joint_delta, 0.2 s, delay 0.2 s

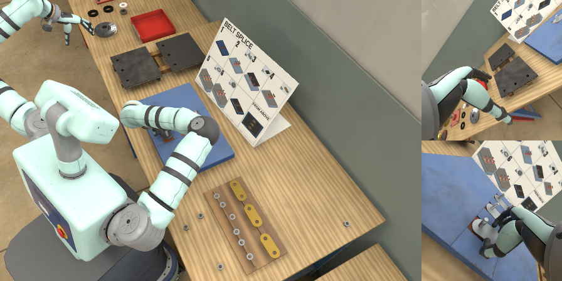R joints 120 22 -91 109 111 -116 171, 432 64 885, -1 0 -100, 94 -34 0, 18, tips 14 18 91, 14 59 91, 5 38 54. L joints 94 127 -61 104 142 -83 20, 420 483 1102, 0 0 -100, -99 17 0, 81, tips 13 10 103, 18 -89 104, 3 -90 105. Torso joints 155. Base. Camera 32 -542 1887, 41 38 -83, 68 -73 0

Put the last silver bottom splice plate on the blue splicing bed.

R495497497498493503501485t500502499i501495498m500500500 B500500500
